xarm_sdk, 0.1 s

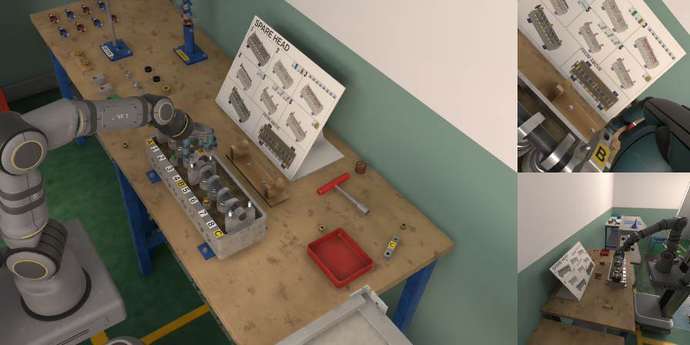R 483 102 176, -1 0 -100, 100 1 0, 44, tips 13 1 105, 13 78 106, 5 38 53. Base. Camera 67 -782 1101, 39 58 -72, 84 -54 2
arm.set_servo_cartesian([483.1, 101.7, 176.1, -179.7, -0.1, 90.5])
arm.set_gripper_position(461)
arm.move_thumb(12.9, 1.5, 104.7)
arm.move_index(13.0, 78.1, 105.8)
arm.move_middle(5.4, 37.5, 53.2)
base.move(0.0, 0.0, 0.0)

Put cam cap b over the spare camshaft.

arm.set_servo_cartesian([481.6, 100.7, 169.9, -179.7, -0.1, 90.4])
arm.set_gripper_position(304)
arm.move_thumb(13.7, 21.6, 103.9)
arm.move_index(13.9, 58.9, 105.7)
arm.move_middle(5.4, 37.4, 53.8)
base.move(-0.1, -0.1, 0.0)
